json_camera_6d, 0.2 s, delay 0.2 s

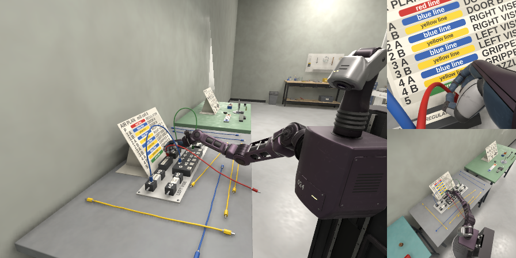R -153 130 1060, -61 69 -39, -70 -24 67, 0, tips 14 30 90, 16 44 92, 5 38 53, -9 36 47, -18 35 43. Base. Camera 541, 2 -95 -31
{"arm": {"position": [-0.153, 0.130, 1.060], "rotation": [-0.372, -0.682, -0.630, -0.702, -0.236, 0.671], "gripper": 0.000, "thumb": [0.014, 0.030, 0.090], "index": [0.016, 0.044, 0.092], "middle": [0.005, 0.038, 0.053], "ring": [-0.009, 0.036, 0.047], "little": [-0.018, 0.035, 0.043]}, "base": [0.000, 0.000, 0.000]}

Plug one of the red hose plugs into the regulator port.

{"arm": {"position": [-0.156, 0.135, 1.063], "rotation": [-0.373, -0.682, -0.629, -0.702, -0.236, 0.672], "gripper": 0.000, "thumb": [0.019, 0.053, 0.074], "index": [0.022, 0.022, 0.073], "middle": [0.005, 0.038, 0.053], "ring": [-0.009, 0.036, 0.047], "little": [-0.018, 0.034, 0.043]}, "base": [0.000, 0.000, -0.001]}
